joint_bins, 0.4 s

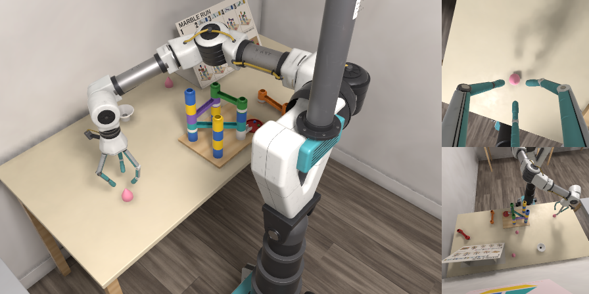R joints 91 -2 -110 64 -81 72 -19, 528 162 860, -1 -1 -100, -12 -99 1, 56, tips 0 -34 200, 29 17 199, -30 17 200. Torso joints 380. Base. Camera -281 580 1873, 47 -52 -71, -74 -67 0

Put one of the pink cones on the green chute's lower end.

126 127 127 126 127 127 127 81 128 128 128 128 128 128 128 128 128 128 128 128 128
